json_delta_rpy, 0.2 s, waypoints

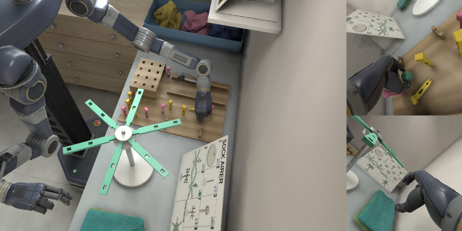R 255 -476 1048, 59 -2 -81, 80 21 57, 70, tips 15 4 125, 24 89 126, 6 89 125, -10 40 66, -21 39 60. L 619 89 821, 16 1 -99, -11 99 -1, 15, tips 15 -26 124, 15 -68 126, 6 -43 67, -10 -40 60, -21 -40 54. Base. Camera 623 -575 1893, -10 50 -86, 97 25 3

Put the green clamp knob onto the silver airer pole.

{"right": {"position": {"x": -0.5, "y": 0.2, "z": -0.4}, "rotation": {"roll": 0.0, "pitch": 0.0, "yaw": 0.2}, "grip": 0.74, "thumb": {"thumb_x": 0.0, "thumb_y": -0.9, "thumb_z": -0.1}, "index": {"index_x": 0.0, "index_y": 0.2, "index_z": 0.0}, "middle": {"middle_x": 0.0, "middle_y": 0.2, "middle_z": 0.0}, "ring": {"ring_x": -0.1, "ring_y": 0.4, "ring_z": -0.9}, "little": {"little_x": 0.3, "little_y": -0.1, "little_z": 0.0}}, "left": {"position": {"x": -9.7, "y": -2.5, "z": 50.0}, "grip": 0.01, "thumb": {"thumb_x": 0.2, "thumb_y": -7.5, "thumb_z": -1.3}, "index": {"index_x": 0.6, "index_y": 7.6, "index_z": -1.4}, "middle": {"middle_x": 0.0, "middle_y": -0.5, "middle_z": -3.0}, "ring": {"ring_x": 0.0, "ring_y": -1.0, "ring_z": -1.9}, "little": {"little_x": 0.2, "little_y": -0.5, "little_z": -1.3}}, "base": {"forward": 0.7, "left": -0.3, "turn_left": 0.0}}
